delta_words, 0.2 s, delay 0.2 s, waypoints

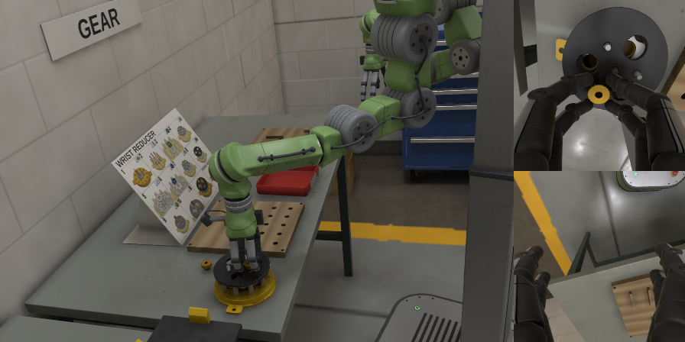R 361 616 1798, 0 100 0, -54 0 -84, 126, tips 18 -74 147, 18 74 147, -18 74 147, -18 -74 147. L -114 691 939, 0 100 0, 11 0 99, 14, tips 18 15 147, 18 -15 147, -18 -15 147, -18 15 146. Base. Camera 761, -6 44 90, 99 14 0

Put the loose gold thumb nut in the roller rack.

R right 0 tipaway 0 L right 0 tipaway 0 close 14t500494500i500507500m500507500r500494500 B500500500
